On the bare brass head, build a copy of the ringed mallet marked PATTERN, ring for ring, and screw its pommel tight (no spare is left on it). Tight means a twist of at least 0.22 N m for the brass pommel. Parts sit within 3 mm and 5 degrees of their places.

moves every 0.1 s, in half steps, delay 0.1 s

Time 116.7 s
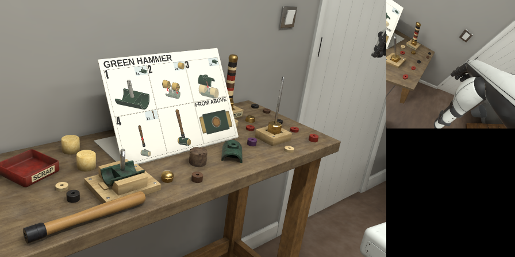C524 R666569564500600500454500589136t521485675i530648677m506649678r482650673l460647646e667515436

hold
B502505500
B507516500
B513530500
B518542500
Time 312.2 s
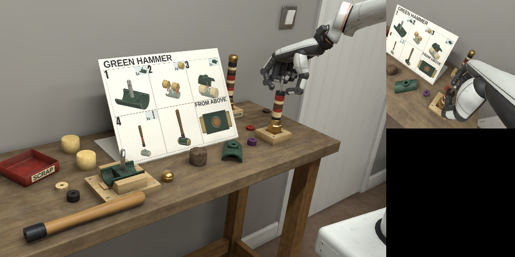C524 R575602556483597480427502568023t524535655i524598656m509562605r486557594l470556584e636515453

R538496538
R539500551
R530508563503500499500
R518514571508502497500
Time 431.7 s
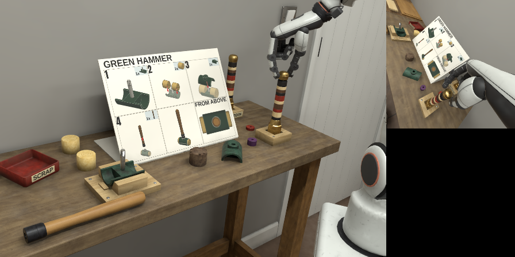C524 R575585556500600500405500531003t501548677i542580677m509563599r486558589l470557580e615515448

Rt508505500i495494498
Rt509504500i495495498
Rt511504500i494496498
Rt512504499i493496498
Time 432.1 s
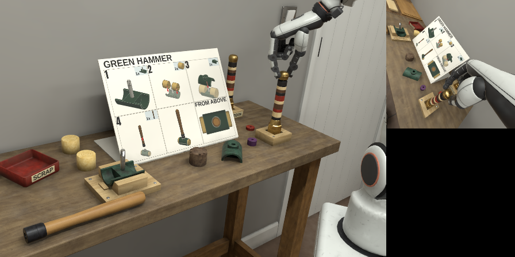C524 R575585556500600500405500531003t503547677i538580678m509563599r486558589l470557580e615515448

Rt513504498i492496497
Rt514506498i492495497
Rt513507498i492494497
Rt512509498i494493498
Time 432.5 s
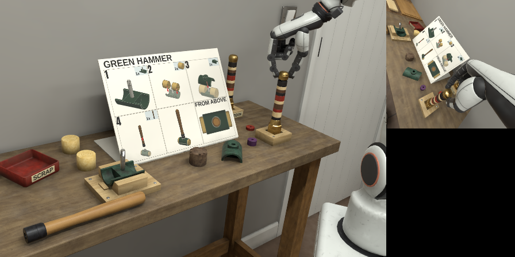C524 R575585556500600500405500531012t512541677i530586678m509563599r486558589l470557580e615515448

hold
Rt503498500i498503500
Rt501495499i499505499
Rt498496499i501505499
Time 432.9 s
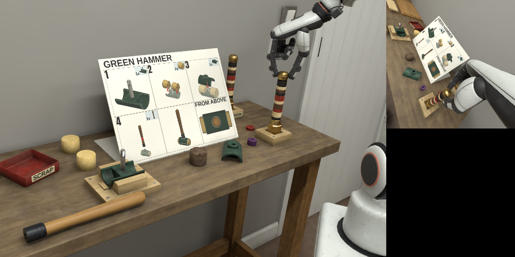C524 R575585556500600500405500531015t520539677i523588678m509563599r486558589l470557580e615515448

Rt491499500i508502500
Rt484505500i515496500
Rt482510500i517491500
Rt488510500i511490500
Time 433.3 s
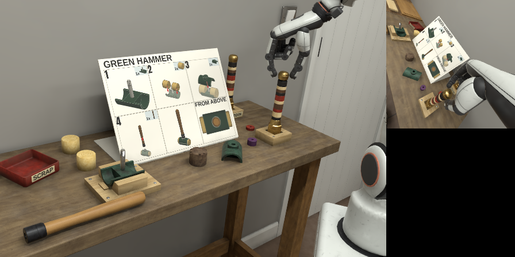C524 R575585556500600500405500531019t511537677i532591678m509563599r486558589l470557580e615515448

Rt498510500i503491500
Rt506510500i496490499
Rt509510499i494490497
Rt509506500i495493498
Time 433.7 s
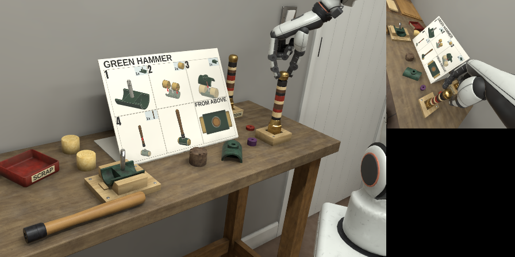C524 R575585556500600501405500531002t501548677i541579678m509563599r486558589l470557580e615515448

Rt509505500i495494498
R498500499t510504500i494495498
Rt512504499i493496497
Rt513504498i492496497
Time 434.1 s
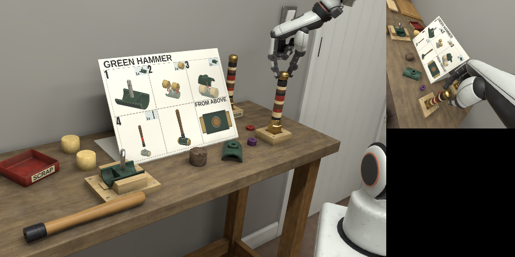C524 R575585556500600501405500531004t503546677i538581678m509563599r486558589l470557580e615515448

R501500498t515506498i492496497
Rt514507498i492494497
Rt513509498i493493497
Rt510510497
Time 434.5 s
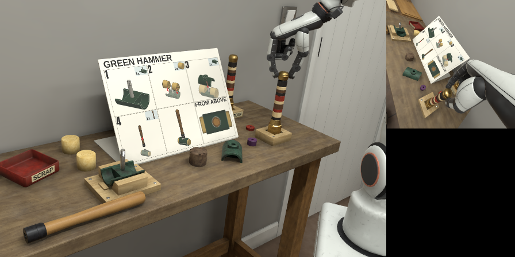C524 R575585556500600500405500531013t514540677i528587678m509563599r486558589l470557580e615515448

Rt504499500i497502500
Rt501496500i499505500
Rt500496500i500505500
Rt495498500i506503500
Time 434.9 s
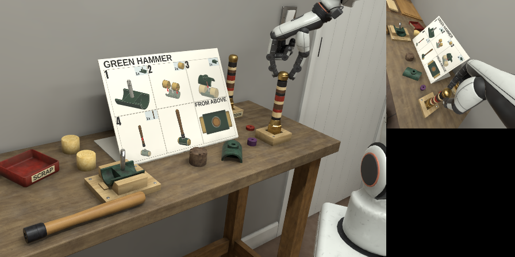C524 R575585556500600501405500531017t520538677i522590678m509563599r486558589l470557580e615515448

Rt487503500i513498500
Rt482508500i517493500
Rt484510500i514490500
Rt494510499i506491499
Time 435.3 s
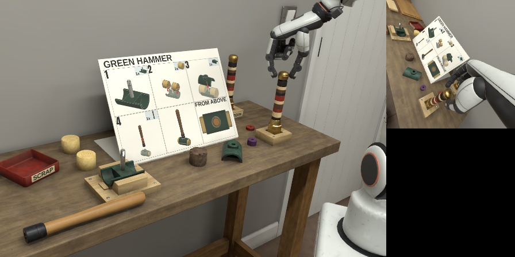C524 R575585556500600500405500531016t506539677i536589678m509563599r486558589l470557580e615515448

Rt503510499i498490498
Rt509510499i494490498
Rt509506500i494493498
Rt509505500
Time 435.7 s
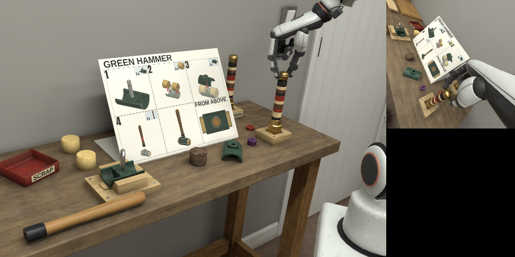C524 R575585556500600501405500531001t501549676i541579677m509563599r486558589l470557580e615515448

Rt510505500i494494498
Rt511505499i494495497
Rt512505498i492495497
Rt513505498i492495497
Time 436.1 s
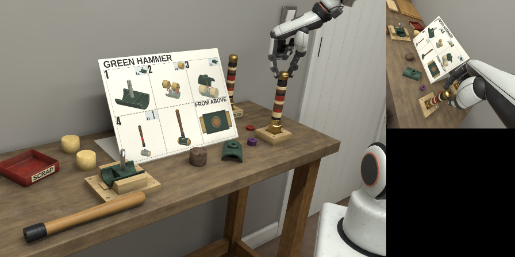C524 R575585556500600501405500531006t505545677i537582678m509563599r486558589l470557580e615515448

Rt513506498i492494497
Rt513508498i493493497
Rt511509498i495493498
Rt505500500i496502500
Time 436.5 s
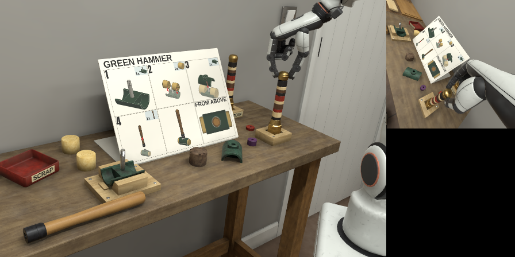C524 R575585556500600500405500531013t516540677i526586678m509563599r486558589l470557580e615515448

Rt502497499i498504500
Rt500495500i499505500
Rt497497500i503503500
Rt490501500i510500500
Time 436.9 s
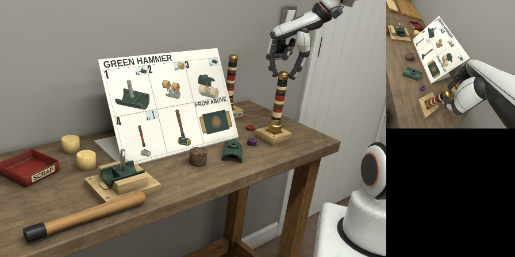C524 R575585556500600500405500531019t520536677i522591678m509563599r486558589l470557580e615515448

Rt483506500i516495500
Rt482510500i516491500
Rt489510500i509491500
Rt500510500i501491499
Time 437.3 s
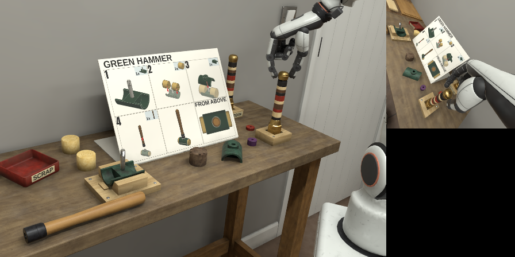C524 R575585556500600500405500531013t503541677i540587678m509563599r486558589l470557580e615515448

Rt507510499i495490498
Rt509509499i494490497
Rt509505500i495494498
Rt509504500i495495498
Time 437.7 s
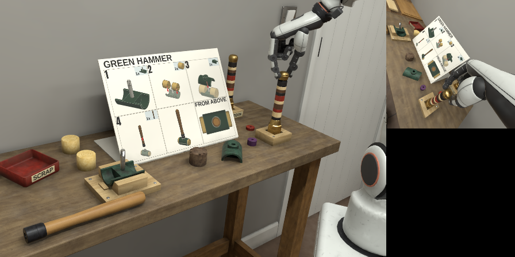C524 R575585556500600500405500531000t502549677i540579678m509563599r486558589l470557580e615515448

Rt510504500i494496498
Rt511504498i493496497
Rt513504498i492496497
Rt514505498i492495497
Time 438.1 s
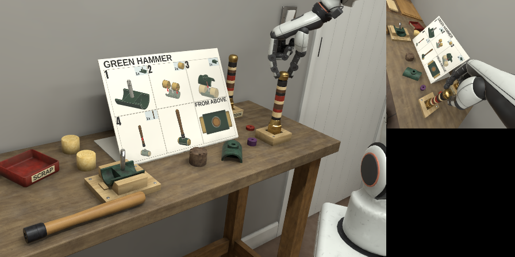C524 R575585556500600500405500531006t506545677i535582678m509563599r486558589l470557580e615515448

Rt514507498i493494497
Rt512509498i494493498
Ri496492498
Rt503499500i497503500
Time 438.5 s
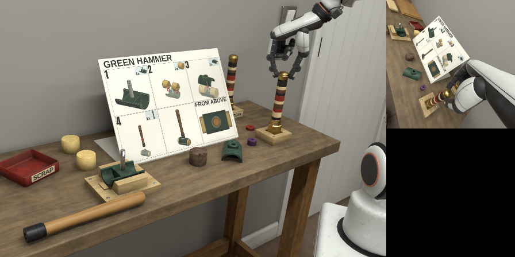C524 R575585556500600500405500531014t517540677i525587678m509563599r486558589l470557580e615515448

Rt501496500i499505500
Rt500496500i501505500
Rt493498500i507502500
Rt485503500i514497500
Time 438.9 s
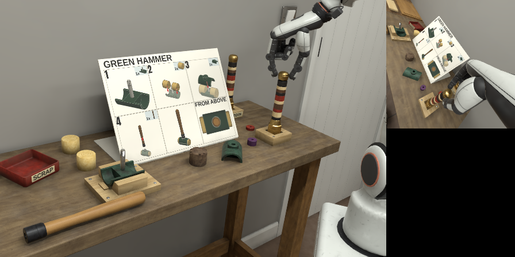C524 R575585556500600500405500531020t520536677i523592678m509563599r486558589l470557580e615515448

Rt482509500i517492500
Rt487511499i513490499
Rt496510499i504491499
Rt504509499i497491498
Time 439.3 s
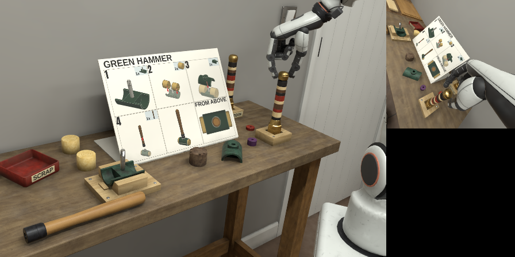C524 R575585556500600500405500531009t501543677i542585678m509563599r486558589l470557580e615515448

Rt508510500i494490498
Rt509506500i495493498
Rt509505500i495494498
Rt510504500i494495498
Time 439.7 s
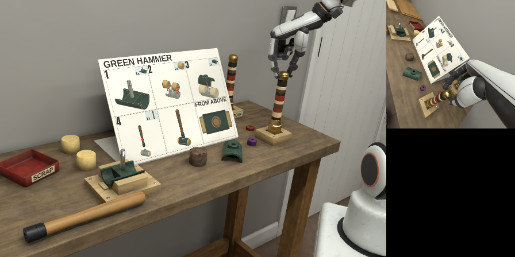C524 R575585556500600501405500531001t502548677i540579678m509563599r486558589l470557580e615515448

Rt511504499i493496497
Rt513505498i492496497
Rt514505498i492495497
Rt514507498i492494497
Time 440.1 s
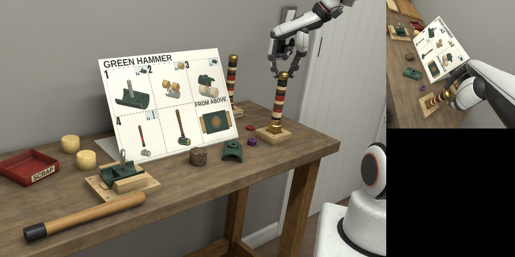C524 R575585556500600500405500531009t507543677i534584678m509563599r486558589l470557580e615515448

Rt513509498i493493498
Rt511510498i495492498
Rt505500500i497501500
Rt502496500i499504500
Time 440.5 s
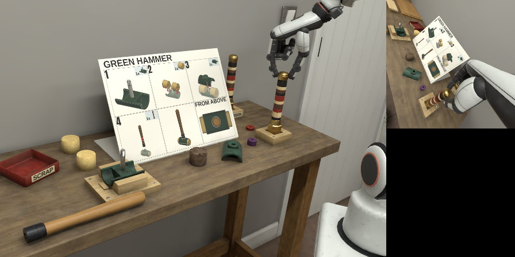C524 R575585556500600500405500531014t519540677i523588678m509563599r486558589l470557580e615515448

Rt501496500i500505500
Rt496497500i504503500
Rt488502500i511499500
R500500500t482507500i517493500
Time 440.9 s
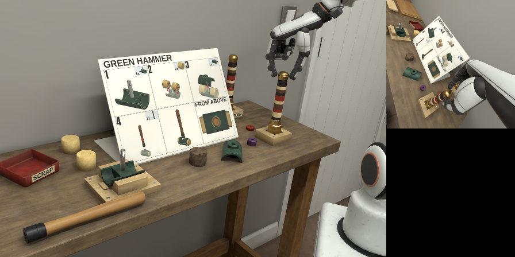C524 R575585556500600500405500531021t519535677i524592678m509563599r486558589l470557580e615515448

Rt484510499i516490499
Rt492510499i508491499
Rt501510500i499491499
Rt507510500i494490498
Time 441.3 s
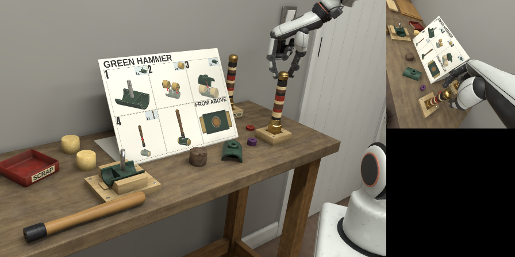C524 R575585556500600500405500531007t500545676i543583678m509563599r486558589l470557580e615515448

Rt508509500i493491498
Rt509505500i495494498
Rt510505500i495494498
Rt511504499i494495497
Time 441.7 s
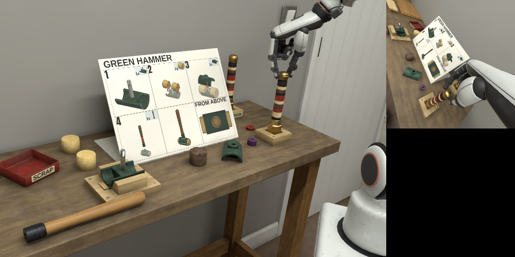C524 R575585556500600500405500531002t502548677i539580678m509563599r486558589l470557580e615515448

Rt512504499i492495497
Rt513505498i491495497
Rt513506498i492494497
Rt513508497i493493497
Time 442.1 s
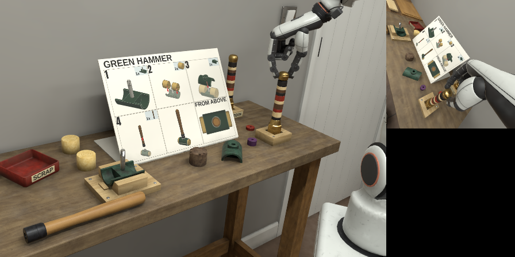C524 R575585556500600500405500531010t509542677i532585678m509563599r486558589l470557580e615515448

Rt511509497i494492497
hold
Rt502498500i498503500
Rt501496500i500506500
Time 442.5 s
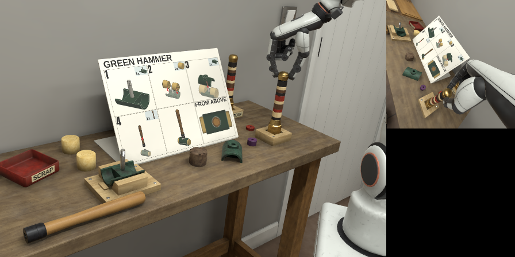C524 R575585557500600500405500531014t520539677i522587678m509563599r486558589l470557580e615515448

Rt498496500i502505500
Rt491499500i508502500
Rt484505500i515496500
Rt482510500i517491500
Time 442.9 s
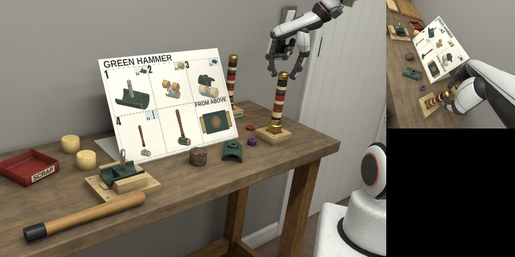C524 R575585556500600501405500531021t517535677i526592678m509563599r486558589l470557580e615515448

Rt488510500i511490500
Rt498510499i503491499
Rt506510499i496491498
Rt509510499i494490497
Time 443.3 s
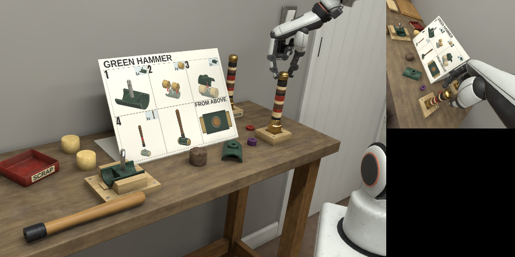C524 R575585556500600500405500531004t500547677i542581678m509563599r486558589l470557580e615515448

Rt508505500i495494498
Rt509504500i495495498
Rt510503500i494496498
Rt511503499i493496498
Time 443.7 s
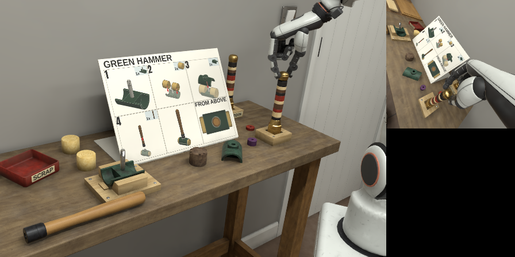C524 R575585556500600500405500531002t503548677i539580678m509563599r486558589l470557580e615515448

Rt512504499i492496498
Rt513505498i492495497
Rt513507498i492494497
Rt513508497i494493497
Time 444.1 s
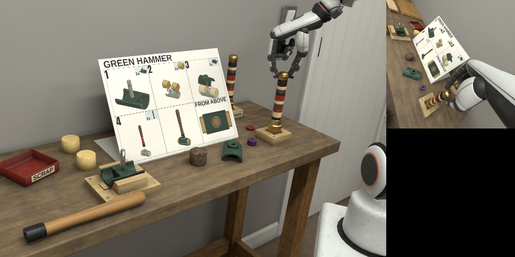C524 R575585556500600500405500531011t510542677i531585678m509563599r486558589l470557580e615515448

Rt511510498i496492498
Rt505499500i497502500
R499498497t502497500i499505500
Rt500496500i500505500
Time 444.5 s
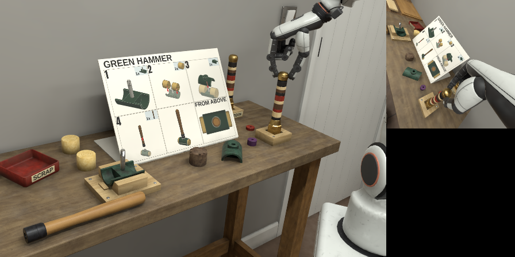C524 R575585557500600500405500531015t520539677i523588678m509563599r486558589l470557580e615515448

Rt494498500i505503500
Rt486503500i512498500
Rt482508500i517493500
Rt485510500i515490500
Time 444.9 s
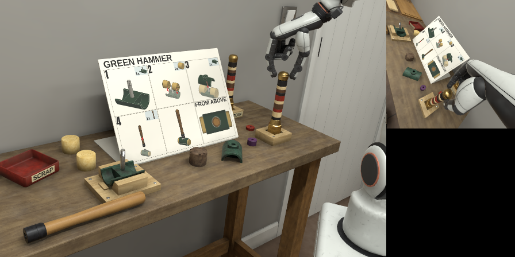C524 R575585556500600500405500531020t513536677i529592678m509563599r486558589l470557580e615515448

Rt494510499i506491499
Rt503510499i498491498
Rt508510499i494490497
Rt509506500i494493498
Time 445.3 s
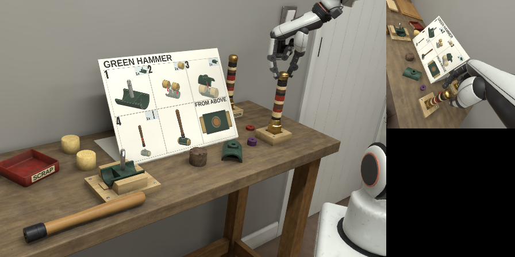C524 R575585556500600500405500531002t500548677i542580677m509563599r486558589l470557580e615515448

Rt509505500
Rt510505500i495495498
Rt511504500i494495498
Rt513504499i493496498
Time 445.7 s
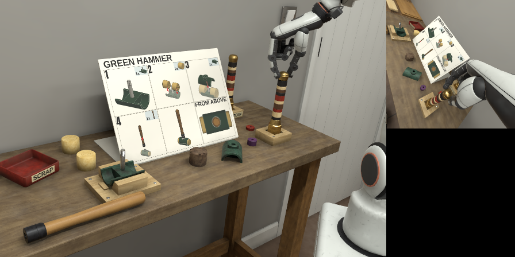C524 R575585556500600501405500531004t503547677i538581678m509563599r486558589l470557580e615515448

Rt515505498i492495497
Rt515507498i492494497
Rt513508498i492493497
Rt511510497i494492497
